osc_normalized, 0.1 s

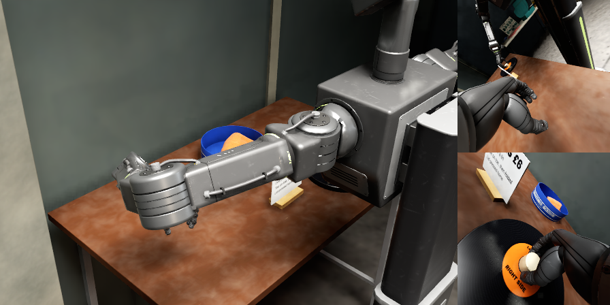R 338 -340 33, 0 0 -100, 89 45 0, 31, tips 13 13 104, 18 57 106, 4 56 106, -10 56 102, -23 58 92. L 347 316 139, 0 0 -100, 28 96 0, 44, tips 13 -11 105, 17 -67 105, 3 -68 105, -11 -68 102, -24 -70 92. Base. Camera -434 938 952, 60 -60 -52, -70 -71 1

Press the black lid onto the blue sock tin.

[0.000, 0.000, 0.000, 0.000, 0.000, 0.000, 0.65, 0.006, 0.042, -0.009, 0.000, -0.017, -0.006, 0.000, -0.008, 0.001, 0.000, 0.000, 0.000, 0.000, 0.000, 0.000, 0.000, 0.000, 0.000, 0.000, 0.000, 0.000, -0.11, 0.000, 0.000, 0.000, 0.000, 0.000, 0.000, 0.000, 0.000, 0.000, 0.000, 0.000, 0.000, 0.000, 0.000, 0.000, 0.000, 0.000, 0.000]
